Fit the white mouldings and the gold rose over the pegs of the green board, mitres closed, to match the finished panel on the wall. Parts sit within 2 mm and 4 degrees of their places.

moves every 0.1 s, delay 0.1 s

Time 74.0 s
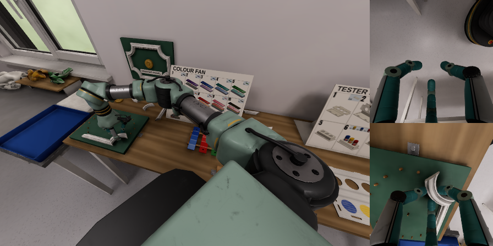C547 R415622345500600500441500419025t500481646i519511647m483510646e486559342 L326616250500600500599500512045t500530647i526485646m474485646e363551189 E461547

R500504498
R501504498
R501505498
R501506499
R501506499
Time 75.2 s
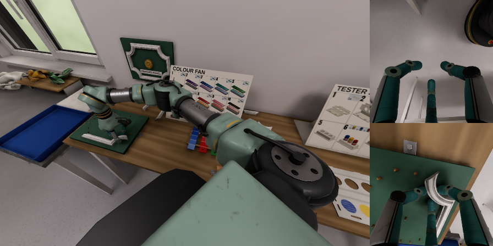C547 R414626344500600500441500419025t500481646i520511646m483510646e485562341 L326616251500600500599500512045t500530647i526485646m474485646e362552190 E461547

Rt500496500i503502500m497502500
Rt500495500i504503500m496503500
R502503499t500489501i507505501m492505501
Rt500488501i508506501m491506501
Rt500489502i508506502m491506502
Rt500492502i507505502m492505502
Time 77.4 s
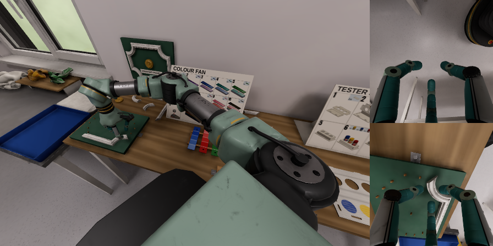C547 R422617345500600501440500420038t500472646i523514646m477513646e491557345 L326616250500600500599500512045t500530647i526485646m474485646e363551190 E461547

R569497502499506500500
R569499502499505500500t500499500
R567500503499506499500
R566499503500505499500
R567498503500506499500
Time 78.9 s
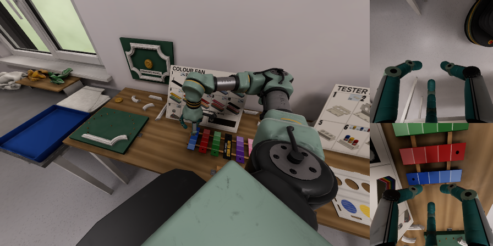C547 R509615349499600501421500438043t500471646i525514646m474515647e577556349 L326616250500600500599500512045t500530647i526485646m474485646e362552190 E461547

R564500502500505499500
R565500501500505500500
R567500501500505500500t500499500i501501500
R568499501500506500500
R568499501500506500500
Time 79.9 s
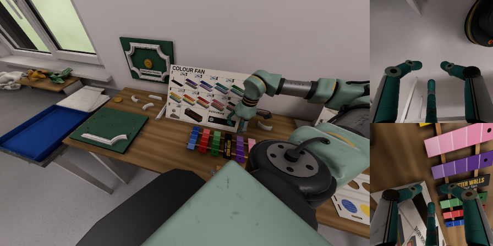C547 R567615352500600500412500453044t500470646i526515646m474515647e619546308 L325615251500600500599500512045t500530647i526485646m474485646e362552190 E461547

R567499502500505500500m500501500e513491464
R566499503501505499500e510493469
R564499505501506499500e507495476
R560499511500507499500
R554500522500508500500
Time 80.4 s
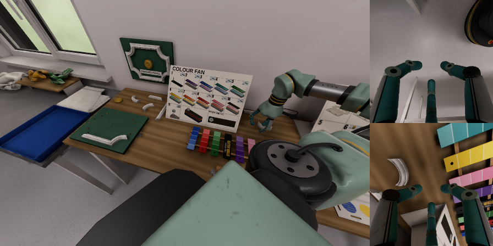C547 R593616354500600500409500459044t500470646i526515646m474515647e625543292 L325616251500600500599500512045t500530647i526485646m474485646e362552190 E461547

R535500538500507500500
R513501551500507500500t500499500i501500500m499500500
R493501559500506499500
R483501559500506499500
R480501556501505499500
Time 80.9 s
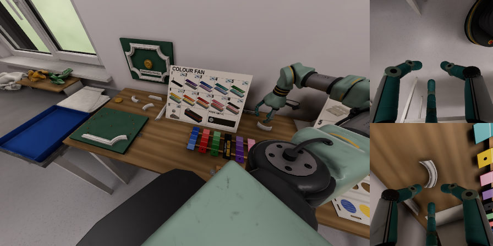C547 R606616370499600499405499469046t500469646i527515646m474515647e621544303 L325616251500600500599500512045t500530647i526485646m474485646e361552191 E461547

R482502549501505499500
R487506536
R493509522501502500500
R497507510
hold
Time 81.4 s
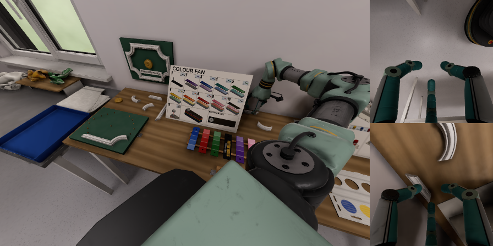C547 R600619391500600500403500475046t500469646i527515647m473516647e610549321 L325616250500600500599500512045t500530647i526485646m474485646e362552190 E461547

hold
hold
hold
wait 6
R501500500504500499500
R502502501509499498500
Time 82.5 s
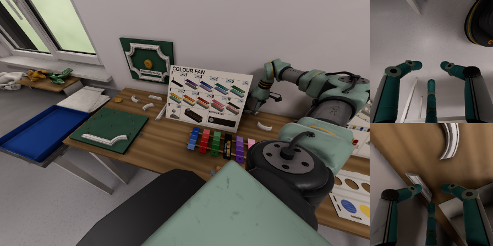C547 R599620391500600500403500476046t500469646i527515647m473516647e610549322 L325616251500600500599500512045t500530647i526485646m474485646e362552190 E461547

R503503502513498497500e512500486
R504503502514498497500
R504503502513498497500
R504503502511498497500
R504504503508498498500
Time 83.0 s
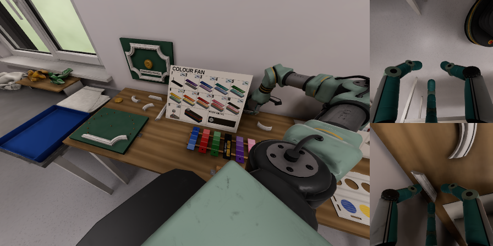C547 R601622393504598518404509474046t500469646i527515647m473516647e614548316 L325616251500600500599500512045t500530647i526485646m474485646e362552190 E461547

R504505503
R503509503
R502512502
R501511502
R500509501
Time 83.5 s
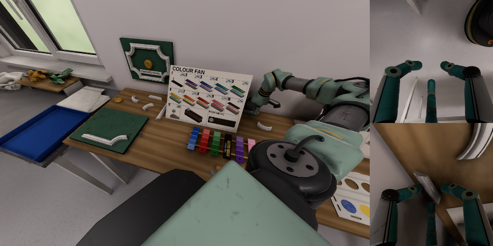C547 R602626395505597523404511473046t500469646i527515647m473516647e615549315 L325616251500600500599500512045t500530647i526485646m474485646e362552190 E461547

R500505501
hold
R500500498
R499499495
R499499491
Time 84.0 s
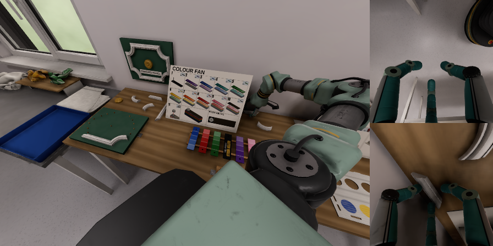C547 R602628396505597523404511473046t500469646i527515647m473515647e614549316 L325616251500600500599500512045t500530647i526485646m474485646e362552190 E461547

R498499487
R497499484
R496498483m501501500
R496499482t500500501
R497499483
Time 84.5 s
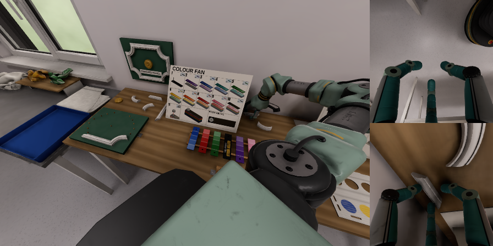C547 R601628390505597524404512473046t500469646i527515647m473515647e616548313 L325616251500600500599500512045t500530647i526485646m474485646e362552190 E461547

R497497488
R498494493
R498489496t500500499
R499487497t500499499i501501500m499500500
R500487500499500500500
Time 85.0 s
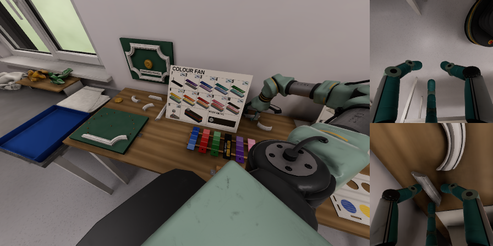C547 R600627386505597523404511473046t500469647i527515647m473516647e618547309 L325616251500600500599500512045t500530647i526485646m474485646e362552190 E461547

R502489503497500500500t500498500i502501500m498501500
R503491506493500501500
R503492508489500502500t500498500i502501500m498501500
R502492509485500504500
R502493508483500504500
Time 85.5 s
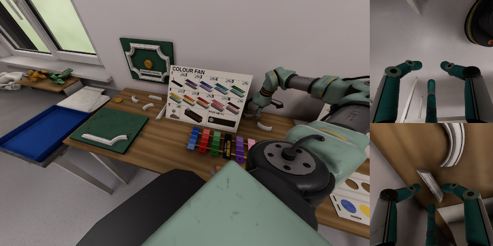C547 R601622388504599514404508472051t500466646i529517647m471517647e616546312 L325616251500600500599500512045t500530647i526485646m474485646e362552190 E461547

R501494505487500503500m499500500
hold
hold
R500498498500500500500
hold
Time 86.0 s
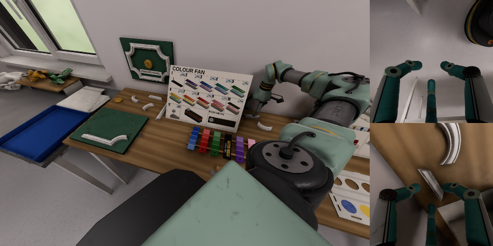C547 R601621389500600500404500472053t500466646i530517647m470517647e611548321 L325616250500600500599500512045t500530647i526485646m474485646e362552190 E461547

hold
hold
R501507499500498500500
R502514498500497500500
R502519497500497500500
R501518497500498500500t500503500i498499500m503499500
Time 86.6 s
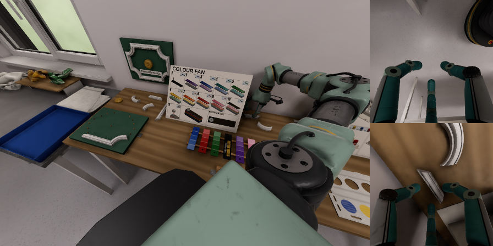C547 R601624389500600500405500469053t500466646i530517647m470517647e611549321 L325616251500600500599500512045t500530647i526485646m474485646e362552190 E461547

R500514498i495498499m505497499
R500509499i498499500m502499500
R500504499501499500500t500503499i496498499m504498499
Rt500500501i501500500m499500500
Rt500499500
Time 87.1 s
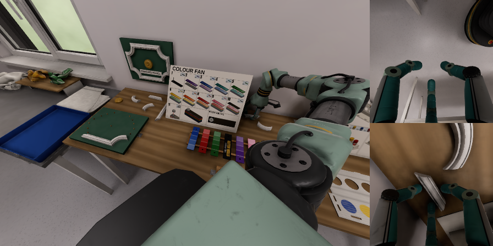C547 R601630389500600500405500468044t500470646i526515646m474515646e610550322 L325616250500600500599500512045t500530647i526485646m474485646e362552190 E461547

R500498499500500500500t500503501i498499501m503498501
Rt500512500i491495501m510495501
Rt500512500i490494500m510494500
Rt500513500i489494500m512493500
Rt500500499i499500499m506497499
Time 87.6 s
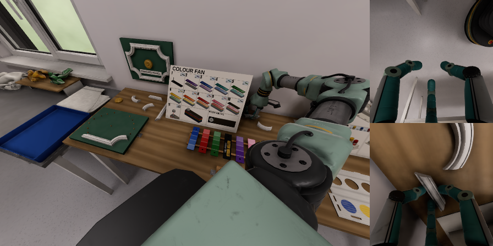C547 R601630389500600500405500468029t500479647i521512648m481510647e610549322 L325616250500600500599500512045t500530647i526485646m474485646e362552190 E461547

Rt500498499m507497499
Rt500505498i492495496m506499497
Rt500508498i489494496m507497496
hold
hold
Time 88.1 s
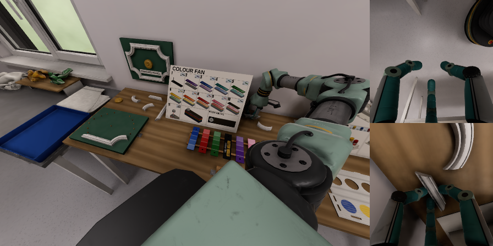C547 R601630389500600500405500468022t500483646i521512647m486505646e610549322 L325616250500600500599500512045t500530647i526485646m474485646e362552190 E461547

Rm505501499
R500495499m505503499
R500487499
R500478499
R500470498
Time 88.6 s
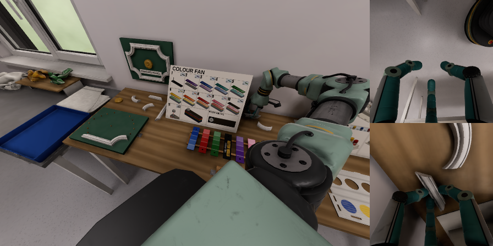C547 R601628389500600500405500468020t500485646i521513647m487505645e610549322 L325616250500600500599500512045t500530647i526485646m474485646e362552190 E461547

R500466498
R500470498
R500478499
R500488499i490492496m505503499
hold
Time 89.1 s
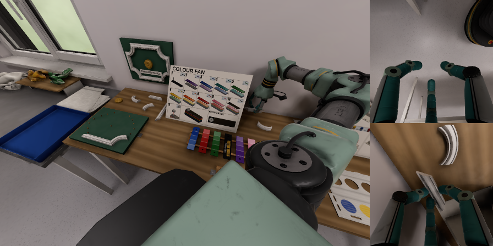C547 R601616389500600500405500468020t500485646i521513648m487505645e612547320 L325616251500600500599500512045t500530647i526485646m474485646e362552190 E461547

R500498499
hold
hold
R500489495500497500500e502501498
R500481488500493500500e507500489
R502480470500483500500
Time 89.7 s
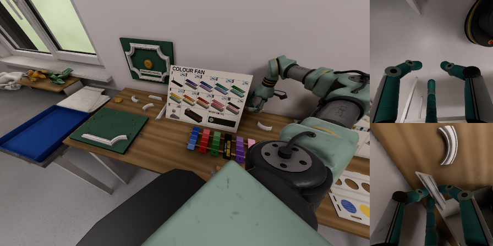C547 R601615389500600500406500467020t500485646i522513648m487505645e612547319 L325616251500600500599500512045t500530647i526485646m474485646e362552190 E461547

R504488451500472500500
R503495437500464500500
R501497432500461500500
R499497431500460501500i488493495
R498497432499459501500e516486445
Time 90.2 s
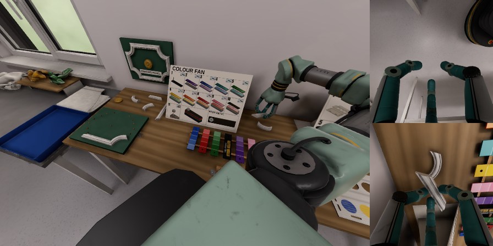C547 R602610369500600501427501432020t500485646i522513648m487505645e621542302 L325615250500600500599500512045t500530647i526485646m474485646e362552190 E461547

R492496439499458501500e511487452
R483496449499458500500e507489463
R467497466500457500500
R453498480500457500500
R442499493500457500500
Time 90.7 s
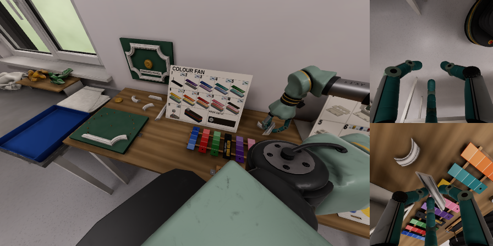C547 R596609345500600501482501402020t500485646i522513648m487505645e626536282 L325615251500600500599500512045t500530647i526485646m474485646e362552191 E461547

R437498501499458500500
R435498504499459501500e487509550
R436498504499460501500
R435499504500460501500t500502499m504503499
R434500505500460500500
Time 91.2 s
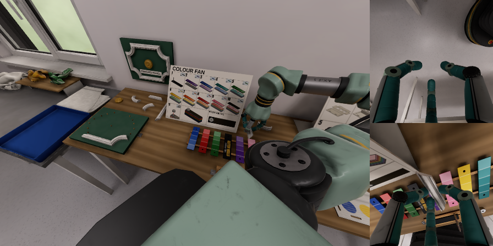C547 R570609344500600500545500410020t500485646i522513648m487505645e622537299 L325616251500600500599500512045t500530647i526485646m474485646e362552190 E461547

R434500504500460500500
R434500504500460501500
R435500503500460501500
R435500504500460501500
R434500504500460501500
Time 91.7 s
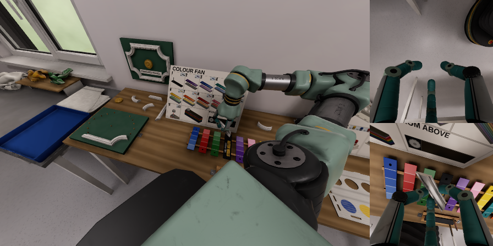C547 R541609346500600500588500453021t500485646i522513648m487505645e608547325 L325616251500600500599500512045t500530647i526485646m474485646e362552190 E461547

R433499504500460501500
R433498503501460500500e433523546
R434498503501460500500
R434497504501459500500
R433497504500459500500
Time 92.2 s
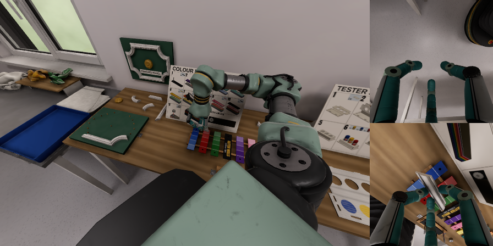C547 R511610348500600500599500512021t500485646i522513648m487505645e581560347 L326616250500600500599500512045t500530647i526485646m474485646e362552190 E461547

R433497506500459501500
R434497506500460501500
R434498505501460501500
R434499504501460501500
R436501503501460501500
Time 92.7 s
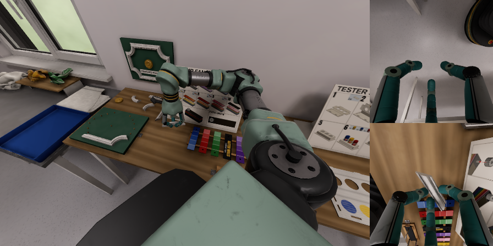C547 R482609351500600499573500568021t500485646i522513648m487505645e551560357 L326616250500600500599500512045t500530647i526485646m474485646e362552190 E461547

R437502503501460501500
R437501502501459500500
R436500501500459500500
R435500502500460501500e434491488
R438502504500462501500e436496484
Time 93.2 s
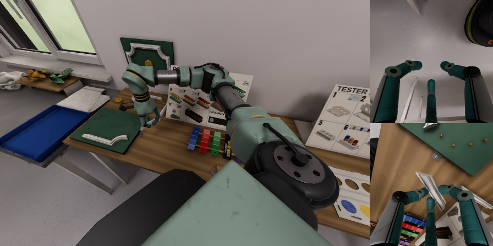C547 R453610352501600500520500598021t500485646i522513648m487505645e523555357 L326616250500600500599500512045t500530647i526485646m474485646e363552189 E461547

R448510504501467501500
R461519503501474501500
R477524501501484501500
R489522501
R498513500
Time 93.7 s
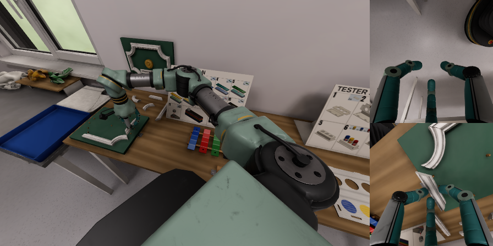C547 R431616354500600500474500597021t500485646i522513648m487506645e502555351 L326616250500600500599500512045t500530647i526485646m474485646e363552189 E461547

R501506500
hold
hold
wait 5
R503499500
hold
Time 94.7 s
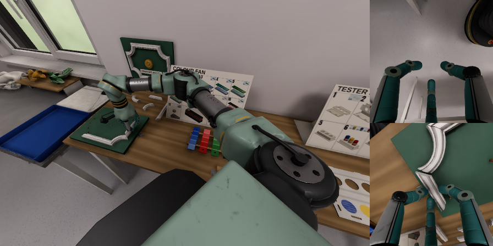C547 R430619354500600500473500596021t500485646i522513648m487506645e501557350 L326616250500600500599500512045t500530647i526485646m474485646e363552189 E461547

hold
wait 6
R501499500
R501501501500501500500
R501504502
R501506501
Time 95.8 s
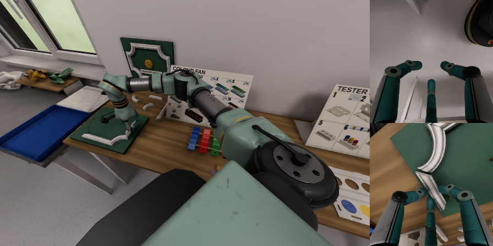C547 R430620354500600500473500596021t500485646i522513648m487506645e501558350 L326616250500600500599500512045t500530647i526485646m474485646e363552189 E461547

R501506500500501500500
R500505499
R500504499
R500505500
R501506500
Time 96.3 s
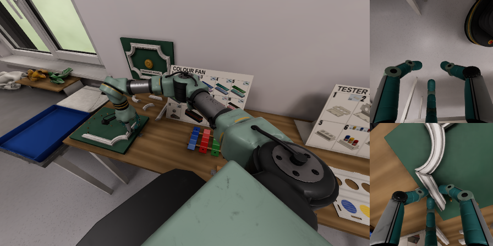C547 R430623355500600500474500597021t500485646i522513648m487506645e501559350 L326616250500600500599500512045t500530647i526485646m474485646e363552189 E461547

R502506500
R501505501
R501504501
hold
hold
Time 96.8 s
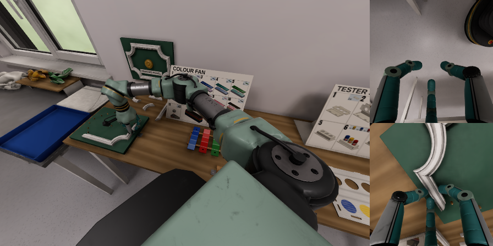C547 R430625355500600500474500597021t500484646i522512648m487505645e500561350 L326616250500600500599500512045t500530647i526485646m474485646e363552190 E461547

Rt500502500i491496497m503502500
Rt500501500i497498499m501501500
Rt500499500i501500500m499501500
Rt500498500i502501500m498502500
Rt500497500i503502500m497503500
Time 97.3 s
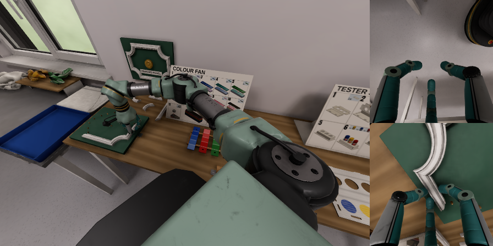C547 R429625355500600500474500597023t500483646i523512648m486504645e500561350 L326616250500600500599500512045t500530647i526485646m474485646e363552190 E461547

Rt500496500i504503500m496503500
Rt500488500i508506499m489509501
Rt500487500m489510501
Rt500491500i506505499m493507501
Rt500498500i501501499
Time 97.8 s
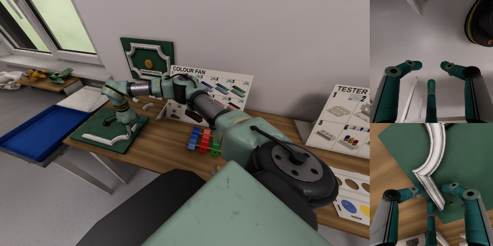C547 R429625355500600500474500597046t500470646i530517647m475514646e500561350 L326616250500600500599500512045t500530647i526485646m474485646e363552189 E461547

Rt500501500i497498500
R502498500i495497500
R502495500
R502483499
R505472498500502500500
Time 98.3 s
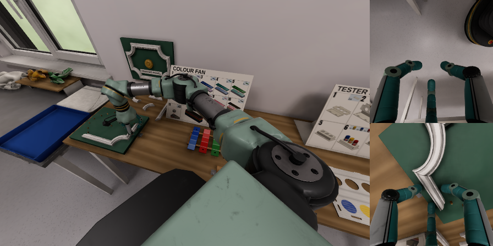C547 R430625355500600500474500597045t500470646i527516646m474515646e500561350 L326616250500600500599500512045t500530647i526485646m474485646e363552189 E461547

R521469497500512500500
R541476495500523500500
R558486496499534500500e553506517
R566493496499539500500
R568497495499541500500
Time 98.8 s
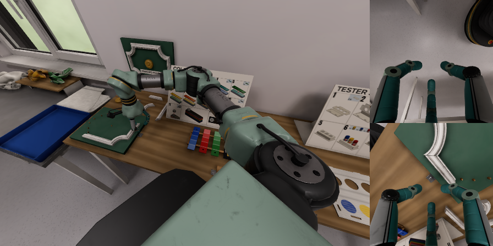C547 R441615354500600501497499600045t500470646i526515646m474515646e512556354 L326616250500600500599500512045t500530647i526485646m474485646e363552189 E461547

R569498494500542500500t500499500i501500500m499500500
R570499494500542500500
R571499496500542500500
R570500494499542500500
R569500492499542500500m499501500
